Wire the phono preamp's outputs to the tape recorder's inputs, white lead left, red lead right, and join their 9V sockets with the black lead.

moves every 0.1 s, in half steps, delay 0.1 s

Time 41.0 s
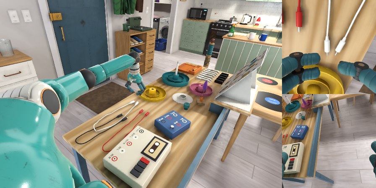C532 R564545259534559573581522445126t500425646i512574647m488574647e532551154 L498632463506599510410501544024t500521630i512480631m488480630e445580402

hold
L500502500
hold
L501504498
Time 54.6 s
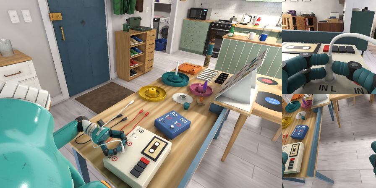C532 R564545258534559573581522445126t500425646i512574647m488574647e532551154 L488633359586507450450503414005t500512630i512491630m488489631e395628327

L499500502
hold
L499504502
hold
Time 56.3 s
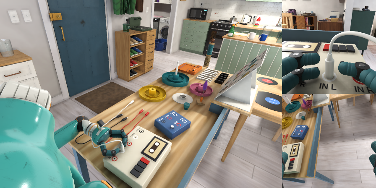C532 R564545259534559573581522445126t500425646i512574647m488574647e532551154 L488634360587508450450503413024t500521629i512480630m488480631e395628327

L480492510
L462482521
L454468525504504501500
L456456525512508501500
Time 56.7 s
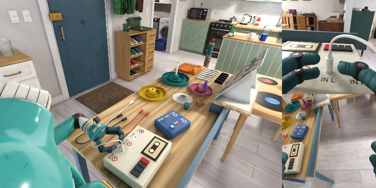C532 R564545258534559573581522445126t500425646i512574647m488574647e532551154 L481630363586509450449504414024t500521629i512480630m488480631e391625330

L467448520520514503500
L481444518528520503500
L499454534535524504500
L515468556539526504500
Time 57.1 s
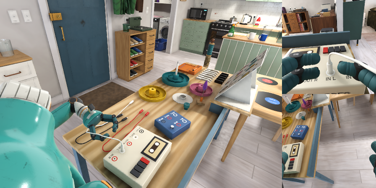C532 R564545258534559573581522445126t500425646i512574647m488574647e532551154 L476620368580520443440517422024t500521629i512480630m488480631e387621339

L524486568540526507500t500501500
L529502572540526507500
L529508572542524507500
L526510575544522508500
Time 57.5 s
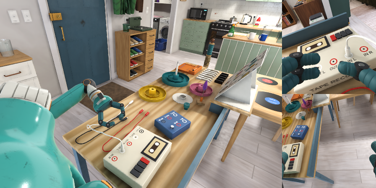C532 R564545259534559573581522445126t500425646i512574647m488574647e532551154 L482618382566541437425535444025t500521629i512480630m488480631e394615363

L521508578543522510500
L516504582544520511500e525434576
L509502584545518514500e518426569
L504500585545518514500e524434558
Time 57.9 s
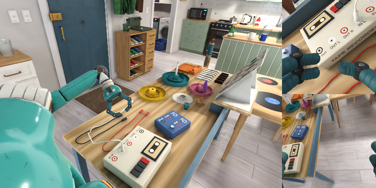C532 R564545259534559573581522445126t500425646i512574647m488574647e532551154 L486620400552566445415544471025t500522629i512480630m488480631e402604381

L502500587544520515500
L502500591542520517500
L502500594542520517500
L502502594542522517500
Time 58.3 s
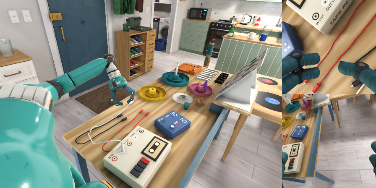C532 R564545259534559573581522445126t500425646i512574647m488574647e532551154 L486621421536586463408538499025t500522629i512480630m488480631e409590393

L505502596540526517500
L508504596538528516500
L511508596536530515500
L514512595535530514500
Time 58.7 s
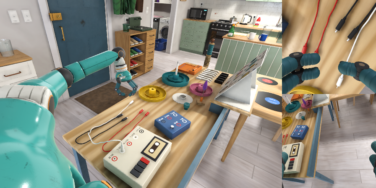C532 R564545259534559573581522445126t500425646i512574647m488574647e532551154 L487622443520597485407523528025t500522629i512480630m488480631e420578400

L516518589532530511500
L516526579527528510500
L513536560524524508500
L512544541521520506500
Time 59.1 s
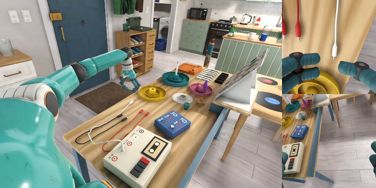C532 R564545259534559573581522445126t500425646i512574647m488574647e532551154 L490626462510599503414507551025t500522629i512480630m488480631e434573404

L508548523513514502500
L504542511507508500500
L502524504504502501500
L502508501
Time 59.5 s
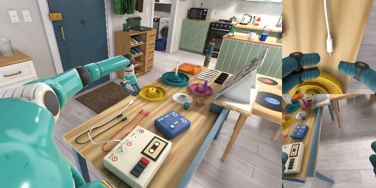C532 R564545259534559573581522445126t500425646i512574647m488574647e532551154 L491635467508599511419500559025t500522629i512480630m488480631e439577403

hold
hold
L499524494500492500500
L496548489500486500500
L496556492500486500500
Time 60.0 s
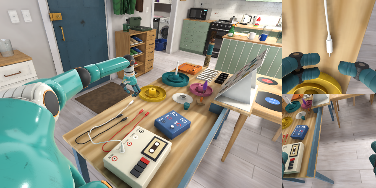C532 R564545258534559573581522445126t500425646i512574647m488574647e532551154 L491639466508599511417500555025t500522629i512480630m488480631e438580402

L498550496500490500500
L500544497
L500536500
L500528500
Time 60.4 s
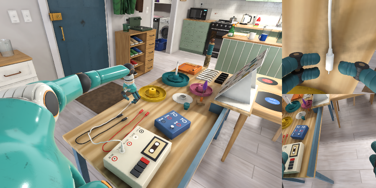C532 R564545259534559573581522445126t500425646i512574647m488574647e532551154 L490648465507599512414500550025t500522629i512480630m488480631e439584401

L502520501
L500510500
hold
hold
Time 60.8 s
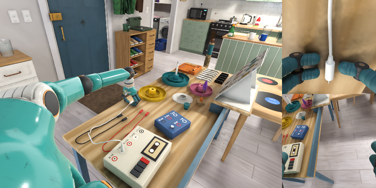C532 R564545259534559573581522445126t500425646i512574647m488574647e532551154 L490653465507599512414500551025t500522629i512480630m488480631e440586400

Li500500501
Lt500496500i500503501m500504500
Lt500495500i500504501m500505500
Li500505500m500505500
Lt500497500i500505500m500505500
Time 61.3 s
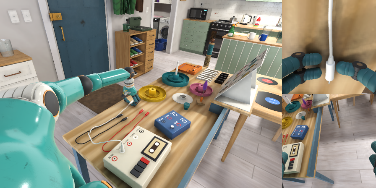C532 R564545258534559573581522445126t500425646i512574647m488574647e532551154 L490653465507599512414500551018t500518629i512483630m488483631e440586400

Lt500497500i500505500m500505500
Lt500497500i500505500m500505500
Lt500497500i500505501m500505500
Lt500501500i500505501m500500499
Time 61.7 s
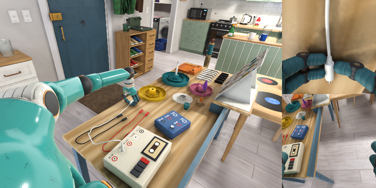C532 R564545258534559573581522445126t500425646i512574647m488574647e532551154 L490653465507599512414500551009t500515630i512489630m488489631e440586400

Lt500500499i500499500m500501499
Lt500494496i500503497m500505497
Lt500487492i500507495m500510495
Lt500485490i500511493m500512493
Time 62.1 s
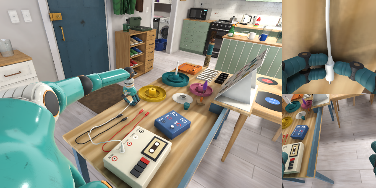C532 R564545259534559573581522445126t500425646i512574647m488574647e532551154 L490653465507599512414500551007t500514629i512490630m488490630e440586400

Lt500486491i500512493m500513493
Lt500486491
L500498500i500511494
L500492500t500485491i500511494
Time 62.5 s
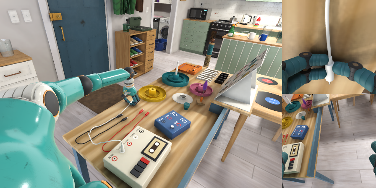C532 R564545259534559573581522445126t500425646i512574647m488574647e532551154 L490653465507599512414500551005t500513629i512492629m488490630e440586400

L500484500
L500476500
L500470500
L502464501
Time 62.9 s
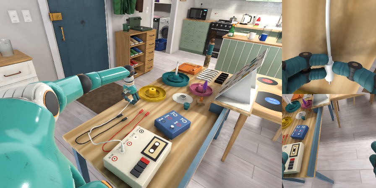C532 R564545259534559573581522445126t500425646i512574647m488574647e532551154 L490649465507599512414500551005t500513629i512492630m488490630e439585401

L499464502t500485490i500512493m500514492
L499476502
L500492500
hold
